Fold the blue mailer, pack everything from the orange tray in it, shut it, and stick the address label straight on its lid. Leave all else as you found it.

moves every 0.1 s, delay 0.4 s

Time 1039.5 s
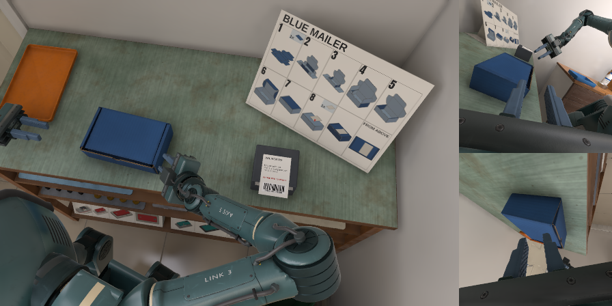C566 R464717339452555569462557428027e532640259 L380716361597500477478479405030e290659341

R528505491512509492500
R526505492511508492500e495514477
R516503496507505495500
hold
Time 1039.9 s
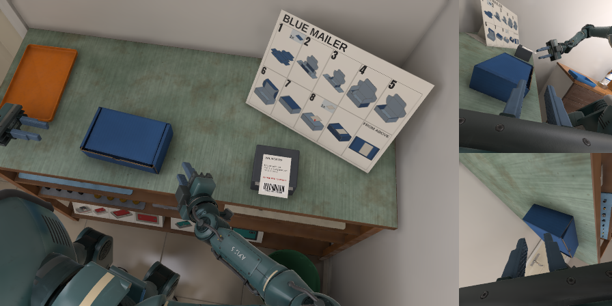C566 R476719333466543584460574446030e533653238 L380716362597500477478479405030e290659341

hold
hold
hold
R511502497505503496500
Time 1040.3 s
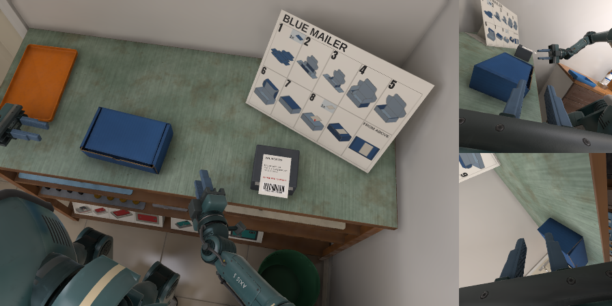C566 R485720331478534592463584460030e531656232 L380716361597500477478479405030e290659341

R523504494509507491500e497507491
R528505493510508489500
R527505493510508489500
R527506495510508489500
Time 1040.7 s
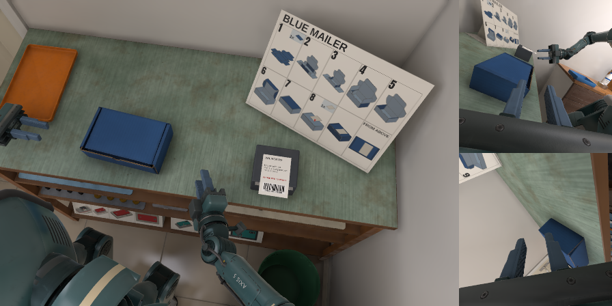C566 R487721331481532593464586463030e531657231 L380716362597500477478479405030e290659341

R528508495509508488500
R528508495508508487500
R527507496508508487500
R526507497508508487500
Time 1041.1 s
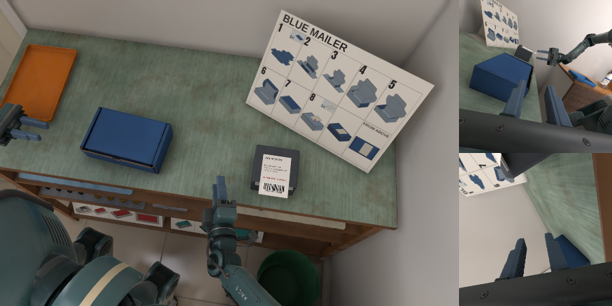C566 R499723328497519598476595481030e530660230 L380716362597500477478479405030e290659341

R524507497508507488500
R515505498505504493500
hold
R500499500500501500500
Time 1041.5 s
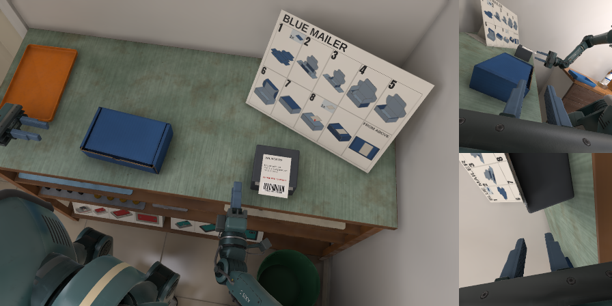C566 R511726326511506599494600495030e530664233 L380716361597500477478479405030e290659341

hold
hold
R501500500500500500497
R503500500
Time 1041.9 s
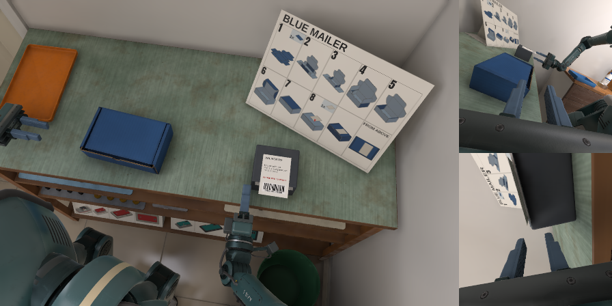C566 R515727326515500599500600500030e530666234 L380716361597500477478479405030e290659341

R505500500
R506500499
R506500499
R506499499
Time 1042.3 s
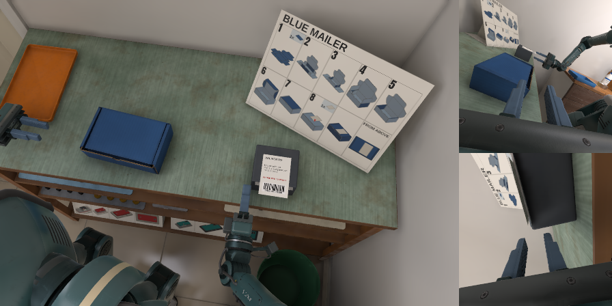C566 R515727326515500599500600500027e530666234 L380716362597500477478479405030e290659341

R506499500
R506500500
R506500499
R506499499500500500497
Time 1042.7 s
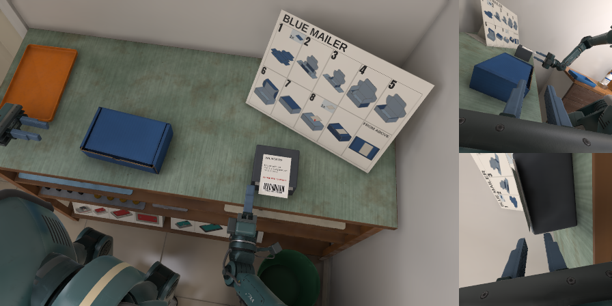C566 R518727325515500599500600500027e530665233 L380716362597500477478479405030e290659341

R506499499
R506500500
R505500500
R505500500
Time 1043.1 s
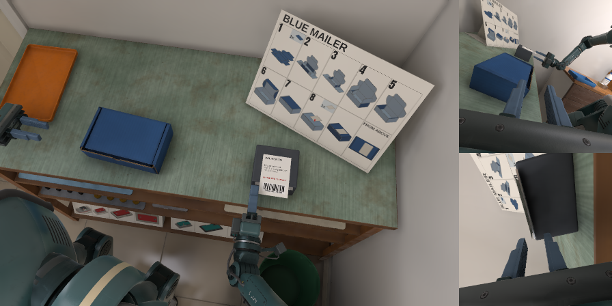C566 R520727325515500599500600500025e530665232 L380716362597500477478479405030e290659341

R505500499
R505500499
R506500499
R506500500
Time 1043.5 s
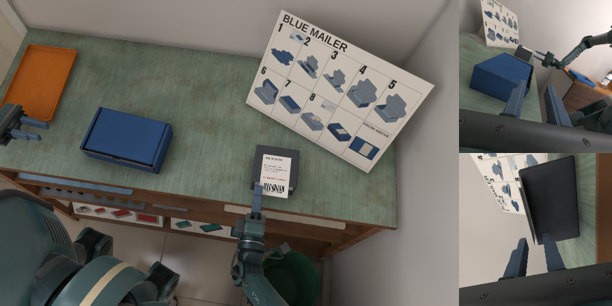C566 R523727325515500599500600500024e530664232 L380716362597500477478479405030e290659341

R505500500e501497503
R505500500500500500503
R505499500
R505500500
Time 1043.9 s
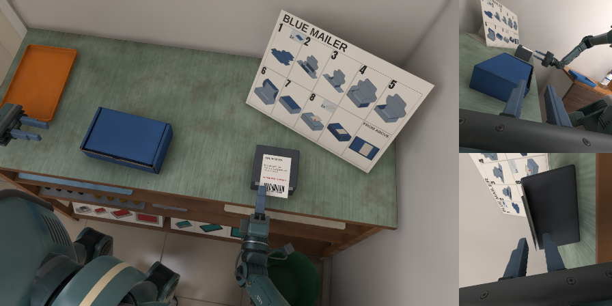C566 R525727325515500599500600500024e530664231 L380716362597500477478479405030e290659341

R506500500
R506500500500500500503
R506499499500500500495
R506499499
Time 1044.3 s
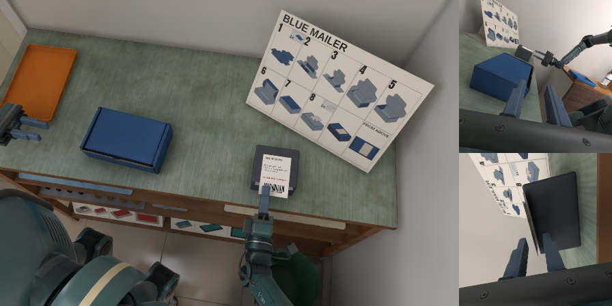C566 R528727325515500599500600500024e530663232 L380716361597500477478479405030e290659341

R505500500
R505500500
R505500500
R504500500
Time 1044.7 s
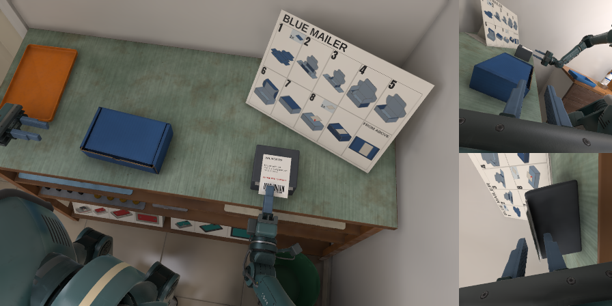C566 R530727324515501599500600500022e530662232 L380716361597500477478479405030e290659341

hold
hold
R500500500500500500478
hold
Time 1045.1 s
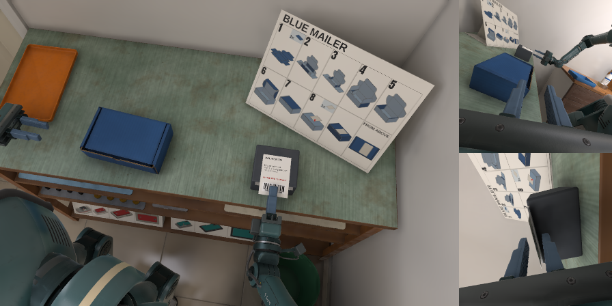C566 R532727324515500599500600500022e530662232 L380716361597500477478479405030e290659341

hold
hold
hold
hold
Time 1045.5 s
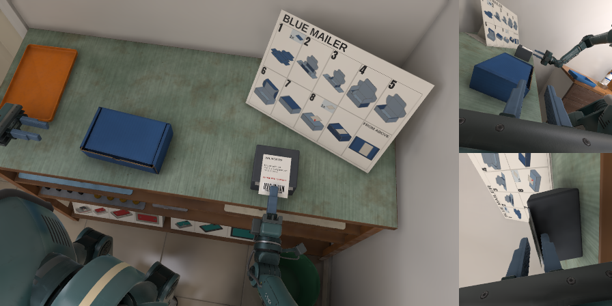C566 R532727324515500599500600500010e530662232 L380716362597500477478479405030e290659341

R500499499
R500497499
R500496498
R500496498
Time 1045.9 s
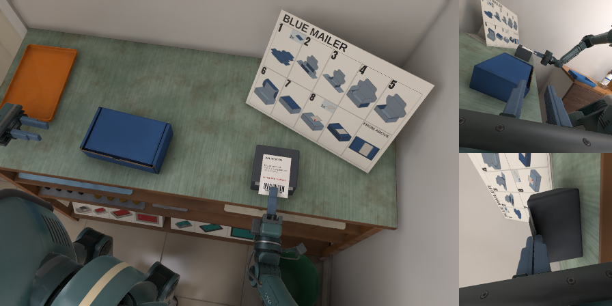C566 R532727324515500599500600500000e530662232 L380716362597500477478479405030e290659341

R500496498
R500495500
R500495500
R500495499
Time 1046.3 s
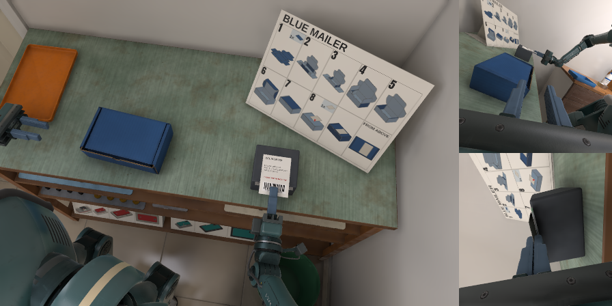C566 R532725324515501599500600499000e530661230 L380716362597500477478479405030e290659341

R500495499
R500495499
R500495500
hold
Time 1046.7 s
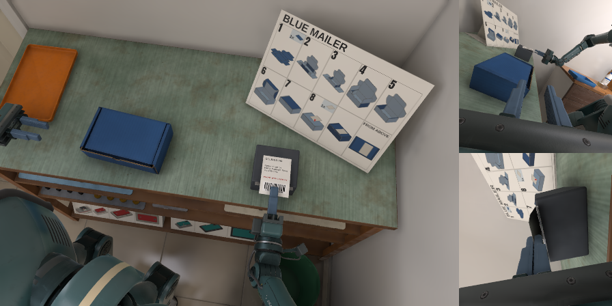C566 R532723324515501599500600500000e530660229 L380716362597500477478479405030e290659341

hold
hold
R500497500
R500493500
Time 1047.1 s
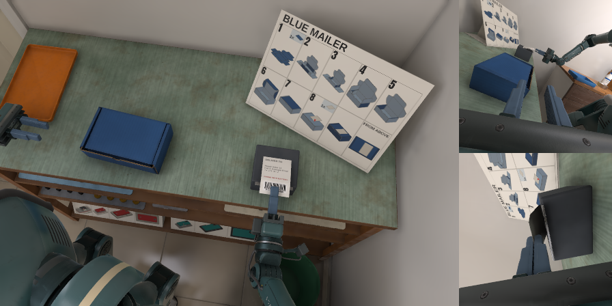C566 R532721323515500599500600500000e530659227 L380716361597500477478479405030e290659341

R499490500
R498490499
R499491499
R500491500
R499490500
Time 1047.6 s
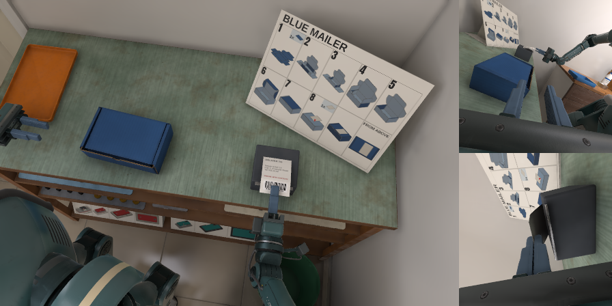C566 R532719324515500599500600500000e530658225 L380716362597500477478479405030e290659341

R499490499
R499491500
R499492500
R500495500
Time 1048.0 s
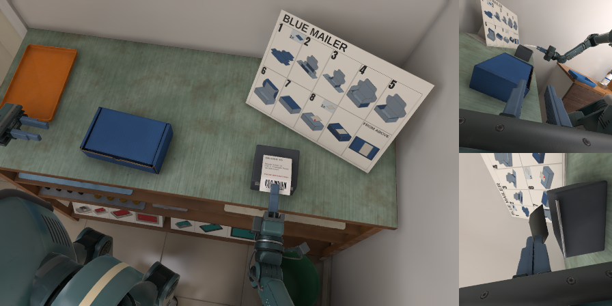C566 R532715323515501599500600499000e529656222 L380716362597500477478479405030e290659341

hold
hold
hold
R487501504 L505501502501501503503
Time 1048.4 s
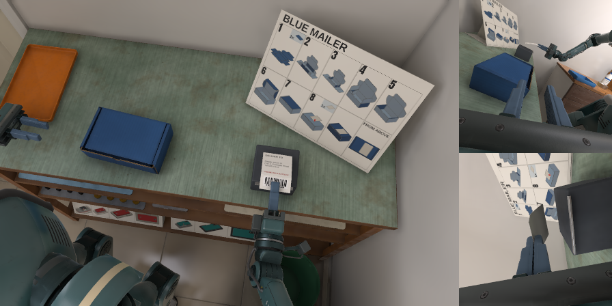C566 R531711323515500599500600500000e528654220 L380716362597500477478479405030e290659341

R475501508500501500500 L510501504503501506496
R471501510 L512501505504501507500
R472501509500501500500 L511502506504501507494
R471501509500501500500 L511502505503501507500
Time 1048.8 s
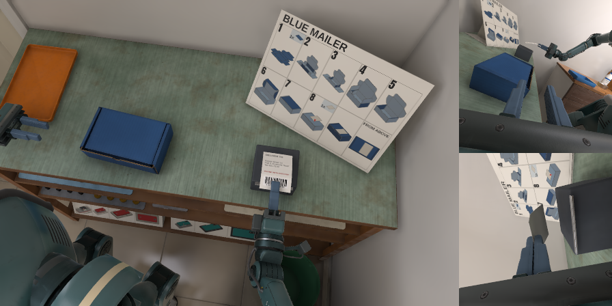C566 R531711323515500599500600500000e529654221 L380716362597501477478479405030e290659341

R471501509 L511501505503501508500
R472501509500501500500e504509519 L511501505504501508500
R473502509 L511501506504501507496
R472500510 L511502505503501507500
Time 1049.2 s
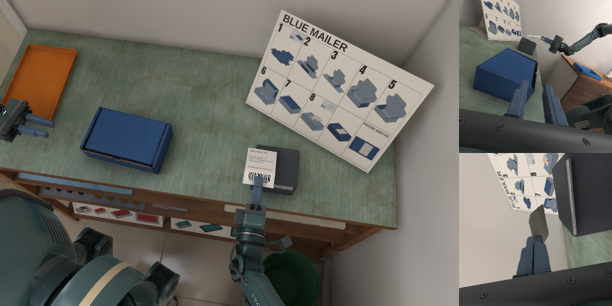C566 R518712327516500599500600500000e530658226 L385717364596512475478482404024e291659342

R471500509500501500500 L511501504503501507500
R470500508 L511501505504501507500
R471501509500501500500 L511501505504501507497
R472501509 L512501504504501507507
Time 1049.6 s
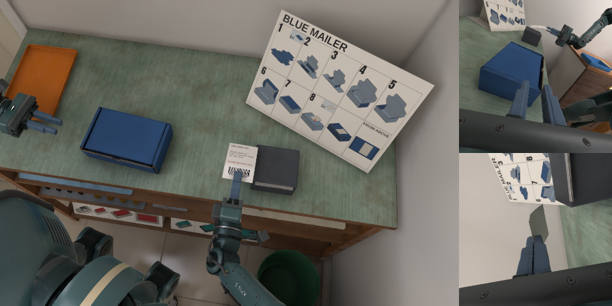C566 R506712331518501598500600499000e531663234 L390718366594524475478484404020e291659344

R471500509 L512501505503501507500
R471500509500501500500e494516527 L511502505503501508500
R472502510 L511502505504501508496
R472503510500501500500 L512501504504501507500
